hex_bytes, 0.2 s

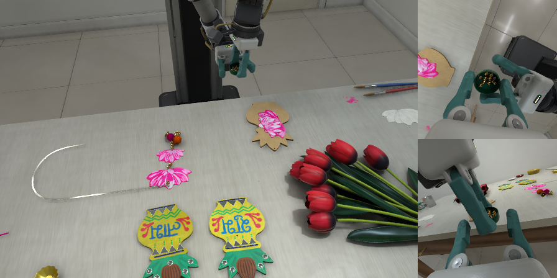R 56 508 741, 23 0 -97, -97 1 -23, 64. L 59 491 731, -14 99 -3, -27 0 96, 43. Camera 1311, -2 72 69, 100 3 0

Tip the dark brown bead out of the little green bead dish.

80B7FD8708008008001AB8008008008008008006CB
